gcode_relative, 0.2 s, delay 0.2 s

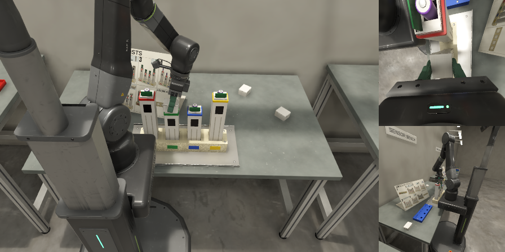R 261 -184 232, -18 24 -95, 98 -2 -19, 46. Base. Camera -521 -247 926, 70 -1 -72, 1 -100 2

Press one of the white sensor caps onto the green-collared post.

G91 G1 X-1.2 Y-0.6 Z-2.0 A-0.1 B-4.6 C0.5 S35.8
